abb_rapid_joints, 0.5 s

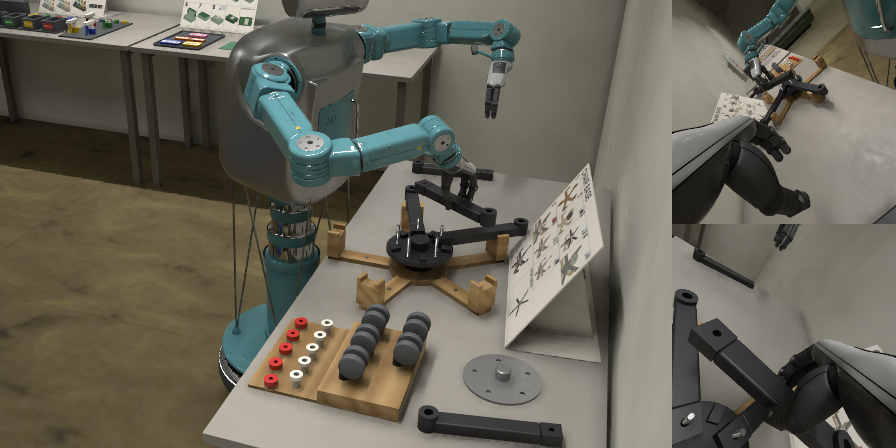R joints 80 44 -69 96 87 -62 -18, 539 -139 165, 1 0 -100, 42 91 0, 28, tips 15 23 124, 23 66 125, 6 66 125. L joints 91 74 -73 96 119 -77 -55, 466 345 240, 1 0 -100, -26 97 -1, 54, tips 16 -12 125, 24 -81 126, 6 -81 126. Torso joints 264. Base. Camera 1027 -1734 941, -40 79 -46, 89 46 2
T_ROB_R: MoveAbsJ [79.7,43.8,-69.4,96.2,87.0,-62.4,-18.0], vmax, fine, tool0;
T_ROB_R: g_MoveTo 27.9;
T_ROB_R: Set_thumb [15.4,22.7,124.3];
T_ROB_R: Set_index [23.1,65.7,125.4];
T_ROB_R: Set_middle [6.0,65.6,125.2];
T_ROB_L: MoveAbsJ [91.1,74.4,-73.0,96.3,118.7,-76.7,-55.0], vmax, fine, tool0;
T_ROB_L: g_MoveTo 54.0;
T_ROB_L: Set_thumb [15.5,-12.4,124.6];
T_ROB_L: Set_index [23.9,-81.4,125.6];
T_ROB_L: Set_middle [6.4,-81.3,125.9];
Set_torso [264.2];
Set_base [0.0,0.0,0.0];

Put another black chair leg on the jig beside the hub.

T_ROB_R: MoveAbsJ [79.8,43.6,-69.4,96.1,87.0,-62.5,-17.9], vmax, fine, tool0;
T_ROB_R: g_MoveTo 12.9;
T_ROB_R: Set_thumb [18.5,52.1,114.4];
T_ROB_R: Set_index [21.3,50.4,120.4];
T_ROB_R: Set_middle [5.5,51.7,119.3];
T_ROB_L: MoveAbsJ [91.0,74.3,-73.0,95.9,118.7,-76.8,-55.2], vmax, fine, tool0;
T_ROB_L: g_MoveTo 54.6;
T_ROB_L: Set_thumb [15.7,-11.9,124.6];
T_ROB_L: Set_index [23.9,-80.8,125.6];
T_ROB_L: Set_middle [6.4,-80.6,125.8];
Set_base [-13.1,-123.1,8.3];
